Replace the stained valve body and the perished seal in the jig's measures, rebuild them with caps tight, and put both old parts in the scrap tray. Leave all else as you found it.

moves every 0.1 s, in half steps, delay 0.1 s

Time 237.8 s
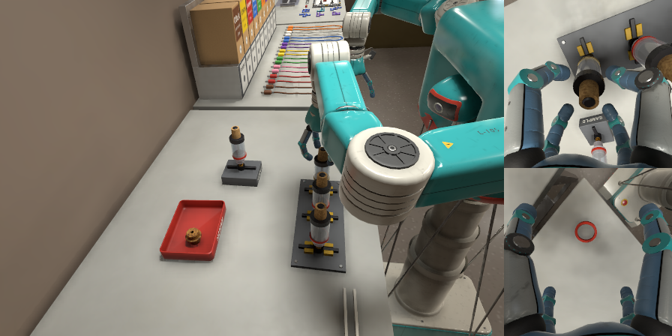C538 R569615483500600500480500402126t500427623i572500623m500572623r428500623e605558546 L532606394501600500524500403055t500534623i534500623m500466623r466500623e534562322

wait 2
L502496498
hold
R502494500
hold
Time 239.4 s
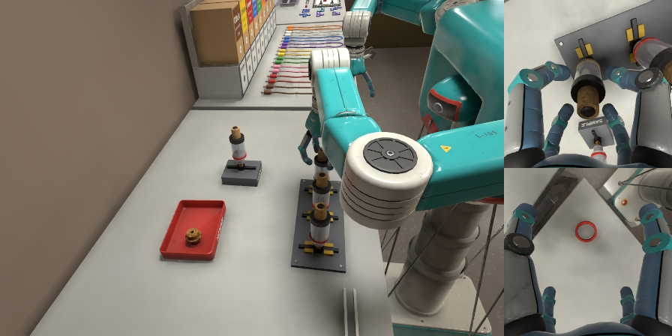C538 R569615483500600500480500402126t500427623i572500623m500572623r428500623e605558546 L532609394500600500524500403055t500534623i534500623m500466623r466500623e535564322

hold
hold
Lt500492500i492500500m500508500r508500500
Lt500488500i488500500m500511500r512500500
Lt500488500i488500500m500511500r512500500
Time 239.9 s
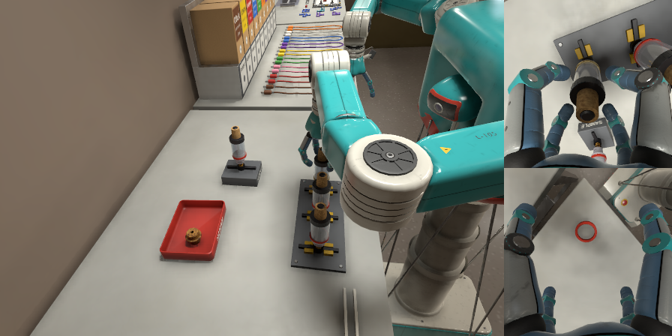C538 R569615483500600500480500402126t500427623i572500623m500572623r428500623e605558546 L532610394500600500524500403047t500530623i531500623m500469623r469500623e535564322

Lt500497499i495500499m500504499r505500499
Lt500488494i482500491m500519491r520500491
Lt500477487i468500480m500533480r533500479
Lt500472482i462500472m500539472r539500470
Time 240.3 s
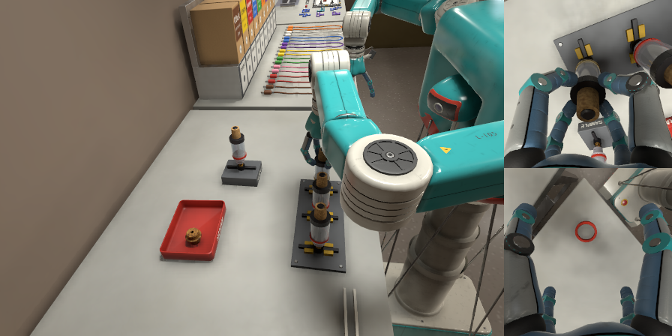C538 R569615483500600500480500402126t500427623i572500623m500572623r428500623e605558546 L532610394500600500524500403033t500523622i523500622m500476622r476500623e535564322

L502496500t500472481i462500471m500539471r540500469
Lt500470479i460500467m500541467r542500466
Li460500468r541500467
hold
Lt500471480
hold
L502496500500498500500
L502496500500492500500
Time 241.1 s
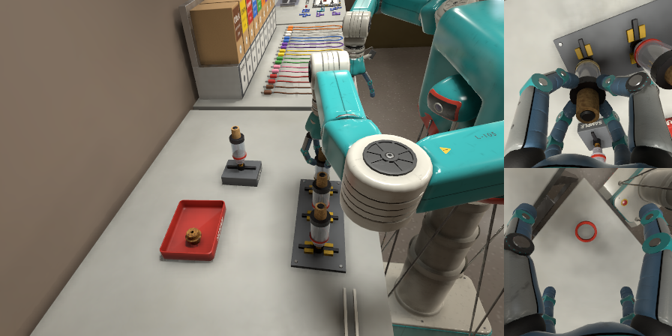C538 R569615483500600500480500402126t500427623i572500623m500572623r428500623e605558546 L532610394500600500525500403031t500521621i522500621m500476621r477500622e535564322

L502496500500486500500
L502496500500482500500t500473482i462500472m500539471r539500470
L502496500500484500500t500478488i468500480m500533479r533500479
Lt500476486i466500477m500535476r535500476
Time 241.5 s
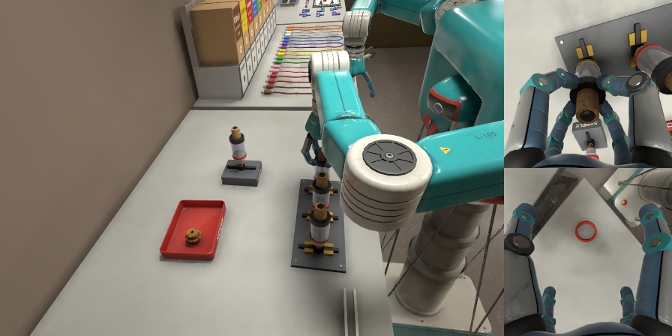C538 R569615483500600500480500402126t500427623i572500623m500572623r428500623e605558546 L532610394500600500535500406031t500521621i522500621m500476622r477500622e534564322

Lt500473483i463500473m500539472r539500471
L502496500500498500500t500471480i460500468m500541467r541500467
hold
L502494500500492500500
L502494500500482500500
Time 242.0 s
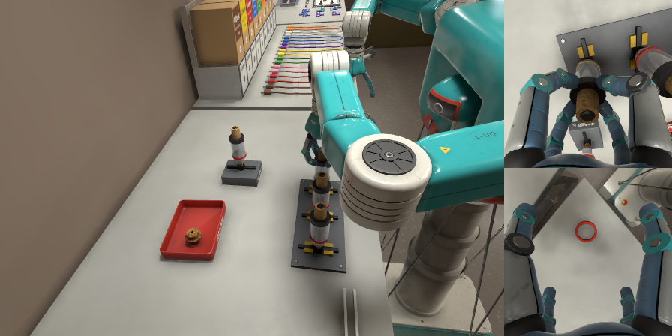C538 R569615483500600500480500402126t500427623i572500623m500572623r428500623e605558546 L532610394500600500537500407031t500521621i522500621m500477621r477500622e534564322

L500494500500468500500
L500494498500456500500
L500494498500442500500
L502494500500430500500
